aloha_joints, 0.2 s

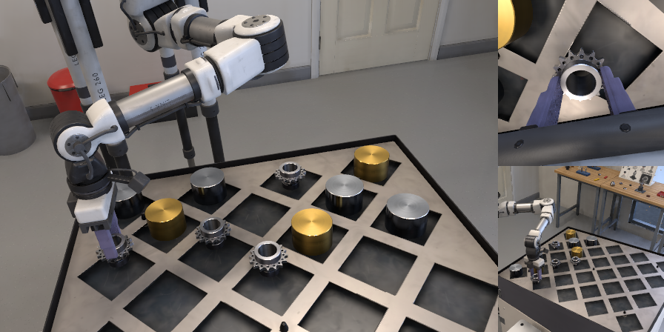R joints -16 98 93 111 89 82 20, 626 -306 62, 11 -5 -99, 90 -42 12, 45. Torso joints 682. Base. Camera 1230 -342 676, -66 37 -65, 55 83 -8
[-0.284, 1.719, 1.616, 1.933, 1.561, 1.431, 0.350, 0.41, 0.682, 0.000, 0.000, 0.000]

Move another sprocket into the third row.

[-0.291, 1.721, 1.614, 1.947, 1.561, 1.431, 0.343, 0.32, 0.682, 0.000, 0.000, 0.000]
